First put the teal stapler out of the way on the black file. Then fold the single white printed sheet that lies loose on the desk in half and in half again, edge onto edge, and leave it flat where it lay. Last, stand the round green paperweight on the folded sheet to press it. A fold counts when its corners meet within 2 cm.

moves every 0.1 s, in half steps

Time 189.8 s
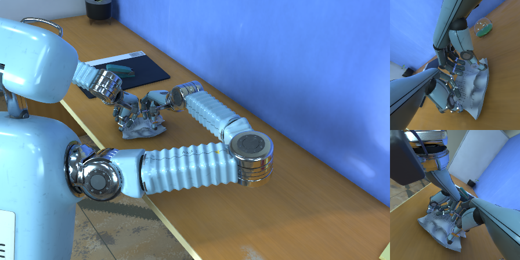C536 R479676502490599497455499590042t516560627i525619627m507619627r489620622l472637606e539629406 L458683506483598489469484406008t516437627i524405626m505421614r489422610l477420598e382623498

R500520500
R500526500
R500526500e497486500
R500526500e498488503
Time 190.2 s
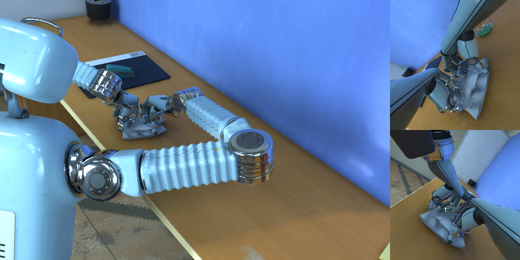C536 R479680502490599497455498589042t516560627i525618627m507619626r489620622l472637606e539628406 L458683506482598489469484406008t516437627i524405626m505421614r489422610l477420598e382623498

R500528500m500500501e498494506
R501524498e499492502
Re499496502 L500506500499500502500
hold
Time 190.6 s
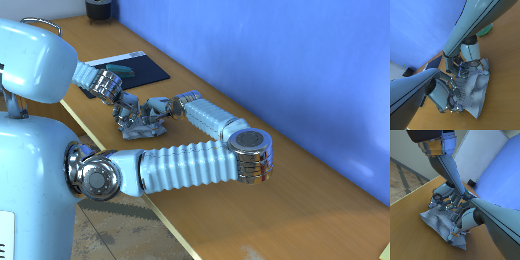C536 R479682502489599498455497589042t516560627i525618626m507619626r489620622l472637606e539628406 L458683506482598489469484406008t516437627i524405626m505421614r489422610l477420598e382623498

hold
hold
hold
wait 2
R501512496503500502500
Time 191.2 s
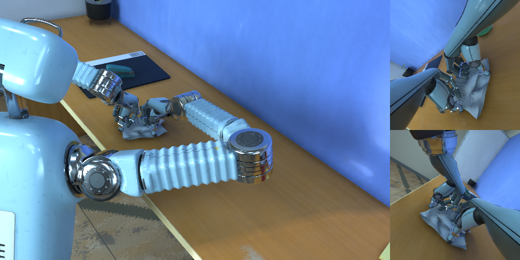C536 R479682502489599499455496589042t516560627i525618627m506619627r489620622l472637606e539628406 L458683506482598489469484406008t516437627i524405626m505421614r489422610l477420598e382623498

R501514496509500504500
hold
R501512498499500502500
R501512498
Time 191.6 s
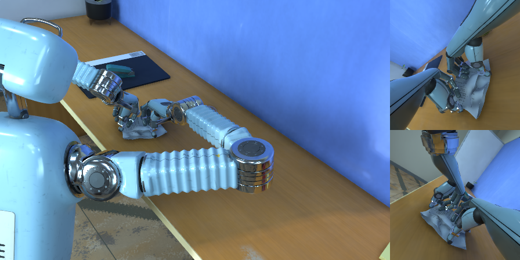C536 R479683502487599503456491589042t516560627i525618627m506619627r489620622l472637606e540632403 L458683506482598489469484406008t516437627i524405626m505421614r489422610l477420598e382623498

Rt500498500
hold
hold
R501512496503500502500t500499500
R501512496509500504500
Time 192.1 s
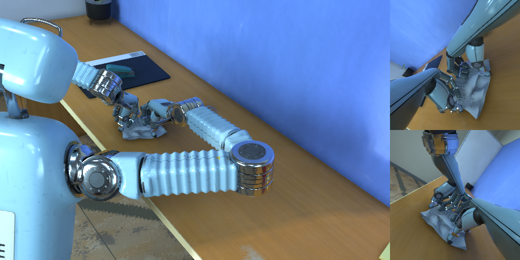C536 R479683502486599505455490589042t516560627i525619627m506619627r489620622l472637606e540633403 L458683506482598489469484406008t516437627i524405626m505421614r489422610l477420598e382623498

Rt500498500
R501514498502500501500
R501514498t499497500
Rt499496500
Rt499495500
hold
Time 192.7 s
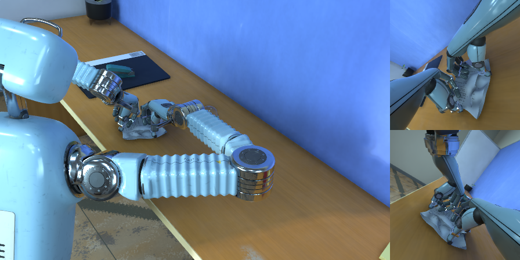C536 R479682502485599508456486589043t516559627i525619627m506619627r489620622l472637606e540635401 L458683506482598489469484406008t516437627i524405626m505421614r489422610l477420598e382623498

Rt499495500
R501514498497500500500
R501516498496500499500t500495500
hold
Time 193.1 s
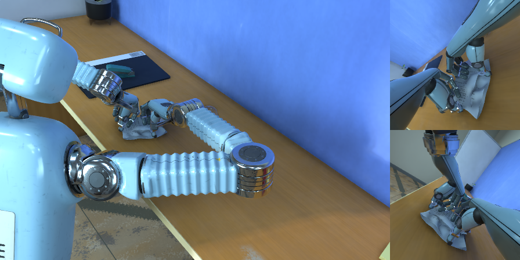C536 R479683502486599506456488589044t516559627i525619627m506618627r489620622l472637606e540634402 L458683506482598489469484406008t516437627i524405626m505421614r489422610l477420598e382623498

Rt501496500 L498508499
Rt501497500
hold
Rt501498500i500491500m500492500r500493500
R502514497i500488500m500489500r500489500
Rm500489500r500490500
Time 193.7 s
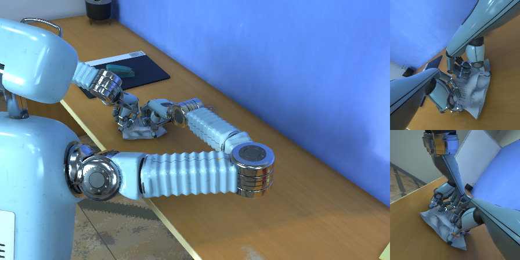C536 R479683502486599506455488589036t516559627i525613628m507610627r489612622l472637606e540634402 L458683506482598489469484406008t516437627i524405626m505421614r489422610l477420598e382623498

hold
Rt500499500
hold
hold
Rt499500500
hold
Rt500501500
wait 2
Ri500511499m500511500r500512500
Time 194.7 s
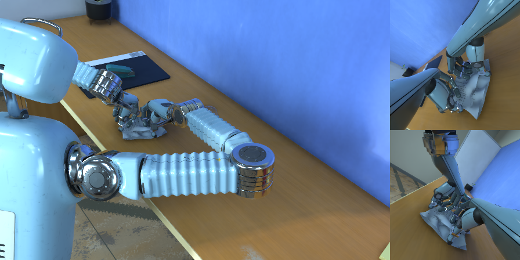C536 R479683502486599506456488589034t516559627i525611628m507607627r489609622l472637606e540634402 L458683506482598489469484406008t516437627i524405626m505421614r489422610l477420598e382623498

hold
Rt501500500i500509500m500511500r500511500
Rt501498500m500507500
R501514498t501497500m500505500 L500508500
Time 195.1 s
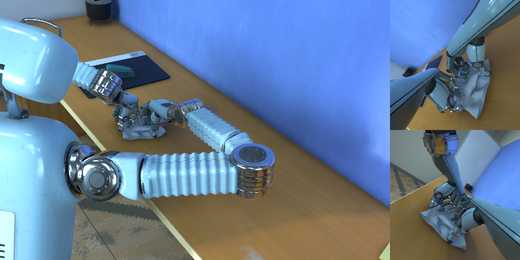C536 R479683502486599506456488589043t516561627i525622627m507619627r489621622l472637606e540634402 L458683506482598489469484406008t516437627i524405626m505421614r489422610l477420598e382623498

Rt500495501
Rt500494501
Rt499493501
Rt499494500
Rt500497500
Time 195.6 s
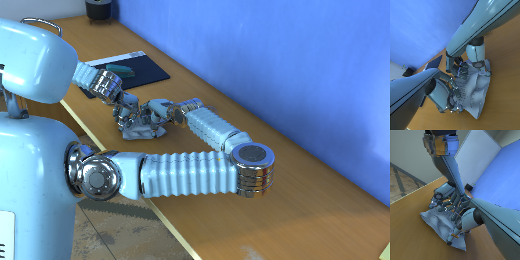C536 R479682502486599506455488589046t516559628i525622628m507621627r489621622l472637606e540634402 L458683506482598489469484406008t516437627i524405626m505421614r489422610l477420598e382623498

R502516497t500501499
Rt501504499
Rt501506499
hold
Rt501502500
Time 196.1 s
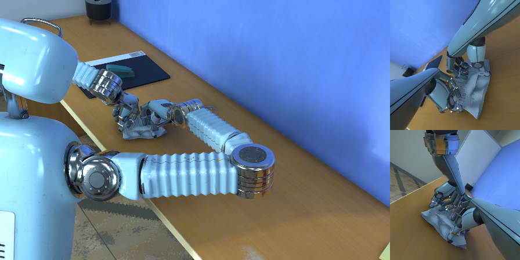C536 R479683502486599506455488589044t516562627i525622628m507622627r489622623l472637606e540635402 L458683506482598489469484406008t516437627i524405626m505421614r489422610l477420598e382623498

R500512500497500500500t501499500
R499514502492500497500t500496501
R500516503488502496500t500493501
Rt500492501
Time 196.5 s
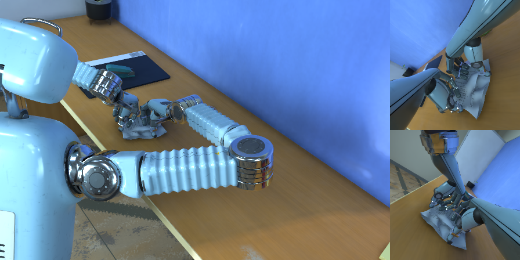C536 R479683502488599501455493589046t516560628i525622628m507622626r489622622l472637606e539631404 L458683506482598489469484406008t516437627i524405626m505421614r489422610l477420598e382623498

R501516498496500499500t500492500
Rt500495500
Rt500498500
Rt500501499
R502516497t500503499
Rt500505499
